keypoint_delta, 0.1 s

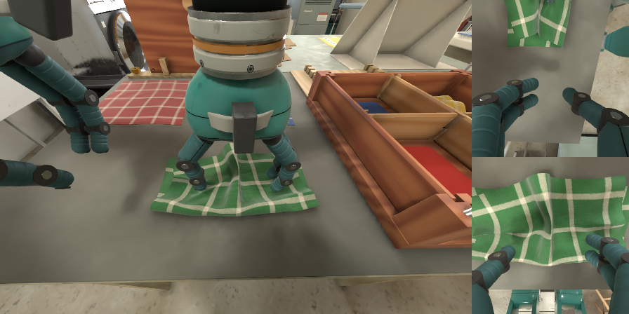R 3 185 124, 1 100 0, 100 -1 8, 89, tips 0 -54 146, 12 52 147, -12 52 147. L -174 124 112, 0 100 0, 2 0 -100, 30, tips 0 24 146, 12 -23 147, -12 -23 147. Base. Head 0 48. Camera 226, 0 74 67, 100 0 0

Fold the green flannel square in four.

R500502486496500496504500504t500499500i500501500m500501500 L500500500501500496500501505t500500500i500500500m500499500 B500500500
